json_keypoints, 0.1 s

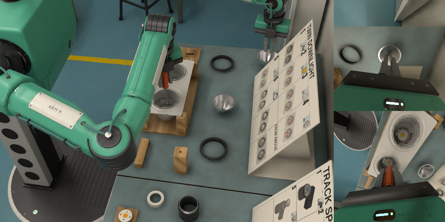R 489 -29 949, -1 2 -100, 80 60 1, 25. L 806 251 881, 0 0 -100, 98 -17 0, 9. Base. Camera 738 -957 1868, -18 65 -74, 98 19 -6
{"right": {"points": [489.9, -31.4, 1069.3, 471.4, -42.7, 949.2, 507.1, -15.7, 949.5]}, "left": {"points": [806.7, 251.6, 1001.2, 820.7, 248.9, 881.1, 791.7, 254.0, 881.2]}, "base": [0.0, 0.0, 0.000]}

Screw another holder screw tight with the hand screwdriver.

{"right": {"points": [489.9, -31.6, 1070.4, 481.3, -35.3, 950.3, 497.2, -23.2, 950.5]}, "left": {"points": [806.8, 251.4, 1000.8, 820.9, 248.7, 880.7, 791.6, 253.8, 880.8]}, "base": [0.0, 0.1, 0.000]}
